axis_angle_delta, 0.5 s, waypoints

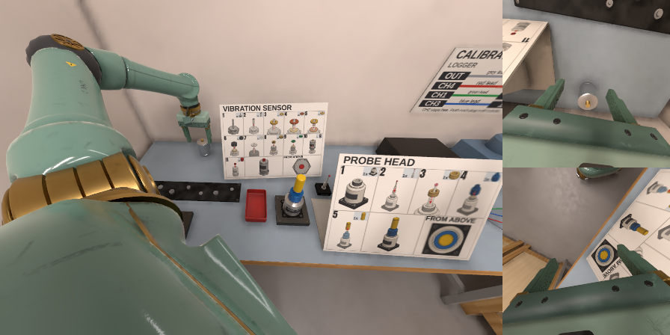R 547 -226 250, 0 0 -100, -5 100 0, 110. L 338 638 130, 0 -1 -100, -65 76 0, 78. Base. Head 48 45. Camera 111 61 546, 47 53 -71, 74 -67 0

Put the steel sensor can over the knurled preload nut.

right position: 0.0 0.0 0.0
left position: 4.1 5.2 -2.2; rotation: 0.08 -0.12 0.99 3.6
base: 0.0 0.0 0.0
